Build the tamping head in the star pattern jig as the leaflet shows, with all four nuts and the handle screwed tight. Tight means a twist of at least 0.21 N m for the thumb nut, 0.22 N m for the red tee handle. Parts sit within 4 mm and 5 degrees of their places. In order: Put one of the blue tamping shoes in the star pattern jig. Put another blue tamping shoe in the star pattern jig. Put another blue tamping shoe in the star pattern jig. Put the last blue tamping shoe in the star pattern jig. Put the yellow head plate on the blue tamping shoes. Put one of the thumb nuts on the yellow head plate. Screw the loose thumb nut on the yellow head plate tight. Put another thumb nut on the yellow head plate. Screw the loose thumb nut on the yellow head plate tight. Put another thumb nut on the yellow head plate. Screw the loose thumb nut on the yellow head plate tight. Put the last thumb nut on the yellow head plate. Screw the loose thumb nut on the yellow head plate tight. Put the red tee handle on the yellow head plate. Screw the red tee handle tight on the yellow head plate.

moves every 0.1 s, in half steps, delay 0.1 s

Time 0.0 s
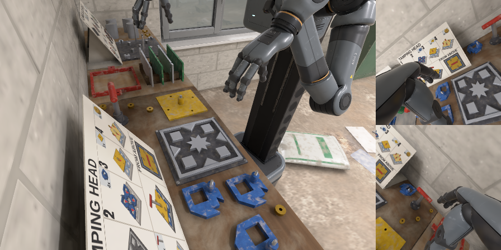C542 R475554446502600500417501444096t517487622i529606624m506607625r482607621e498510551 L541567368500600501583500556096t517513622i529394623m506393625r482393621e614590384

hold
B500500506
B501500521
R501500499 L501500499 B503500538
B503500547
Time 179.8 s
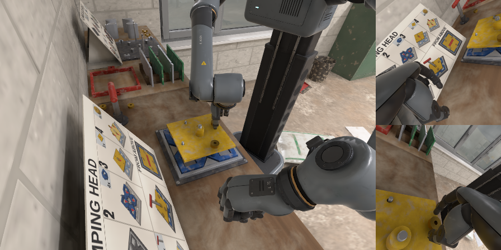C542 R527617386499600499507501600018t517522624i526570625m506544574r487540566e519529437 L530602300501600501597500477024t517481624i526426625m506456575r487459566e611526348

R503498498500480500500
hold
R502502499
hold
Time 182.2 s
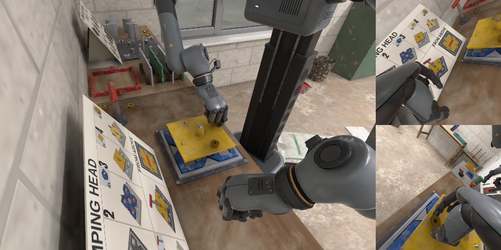C542 R526617387500600502549502413009t514529623i525564624m506545564r487542557e484522473 L530602300501600501597499477024t517481624i526426625m506456575r487459566e610526349

R512500506502550499500
R507500505502546499500
R504498505500544500500t509517495r500501499
R504498505500540500500e567456452
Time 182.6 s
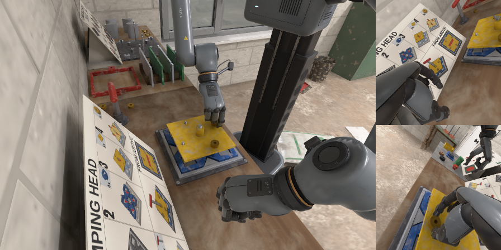C542 R527617387502600502515502401009t513528623i525563624m506545564r487542557e498496454 L530602300501600501597499477024t517481624i526426625m506456575r487459566e610526349

R505498503498538501500e537482476
R505500506500538503500e523488484
R505500503501544502500e533488477
R508500504501562502500e551486467
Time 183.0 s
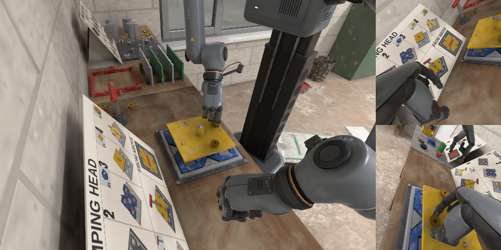C542 R526617387502600501485501401009t515528623i525564624m506545564r486543556e507490447 L530602300501600501597499477024t517481624i526426625m506456575r487459566e611526348

R507498502500580503500e546494468
R507498502498594501500e521516478
R507500502500600500500e490546490
R507502505501604502500e466580502
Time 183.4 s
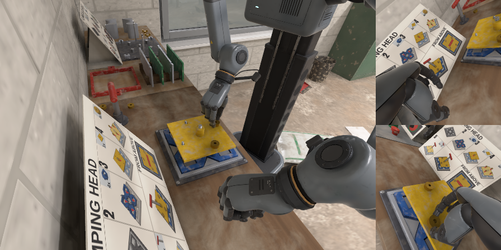C542 R528617387503600499437501423009t516528623i525564624m506545564r486543556e514490442 L530602300501600501597499477024t517481624i526426625m506456575r487459566e610526349

R507500505503606500500e458612508
R507500502503608500500e471622508
R507502502503608500500e492628506
R507500502503580500500e502592503
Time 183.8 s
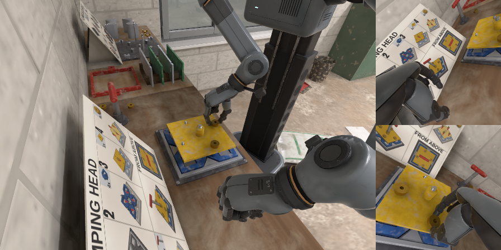C542 R528617386502600498400502502009t516528623i525564624m506545564r486543556e506511443 L530602300501600501597499477024t517481624i526426625m506456575r487459566e611527349

R504500502503536500500
R503500500
hold
Rt505515496
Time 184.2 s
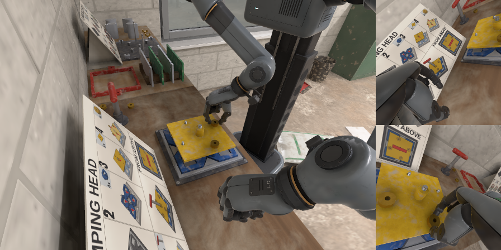C542 R528617387502600499404502528009t517529623i525565624m506545564r486543556e506523444 L530602300501600501597499477024t517481624i526426625m506456575r487459566e611527348

R502500499500496500500t502507499i499492498
R502500499500490500500t499500500i500500501
R502500499500464500500t500499500i500501500
R499500498500426500500t500499500i500501500
